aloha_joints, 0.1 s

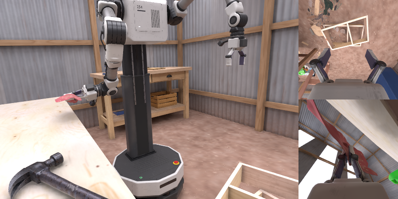R joints 66 12 108 75 90 2, 211 -529 881, 0 -100 -8, 77 5 -64, 2. L joints 118 0 96 0 -22 0, 563 250 980, 0 0 -100, 0 100 0, 96. Torso joints 817. Camera 1146 -615 1035, -84 49 -22, 51 86 -6
[2.058, -0.004, 1.674, 0.004, -0.384, -0.001, 1.00, 1.154, 0.218, 1.887, 1.306, 1.575, 0.030, 0.02, 0.817]

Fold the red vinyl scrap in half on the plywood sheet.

[2.058, -0.004, 1.674, 0.004, -0.384, -0.001, 1.00, 1.147, 0.274, 1.852, 1.251, 1.582, 0.215, 0.02, 0.817]
